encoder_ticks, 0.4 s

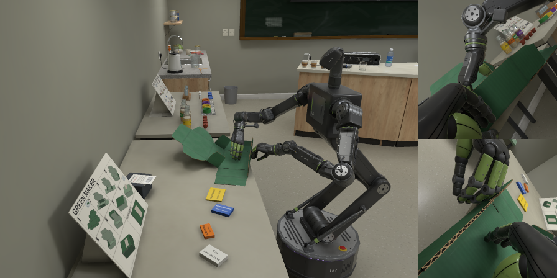R joints 50 23 -49 85 68 -68 -46, 539 -36 817, 23 2 -97, 11 99 4, 96, tips 15 -12 123, 25 97 127, 4 106 125, -12 107 122, -27 103 103. L joints 23 43 -49 123 23 -35 24, 439 44 827, 37 -36 -86, -61 60 -51, 8, tips 15 -35 125, 21 -58 125, 4 -59 125, -13 -61 122, -30 -65 110. Torso joints 363. Base. Camera 894 1637 1610, -11 -92 -38, -99 12 -1
2622,2310,1489,3016,2822,1278,1524,96,15,-12,123,25,97,127,4,106,125,-12,107,122,-27,103,103,2309,2539,1489,3443,2314,1652,2319,8,15,-35,125,21,-58,125,4,-59,125,-13,-61,122,-30,-65,110,363,0,0,2048

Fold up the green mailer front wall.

2623,2306,1483,3012,2818,1273,1522,96,16,-12,123,26,98,126,4,107,125,-12,107,122,-28,104,103,2289,2568,1499,3473,2316,1653,2327,12,15,-33,125,21,-60,125,4,-61,125,-14,-63,122,-29,-63,109,362,0,0,2048
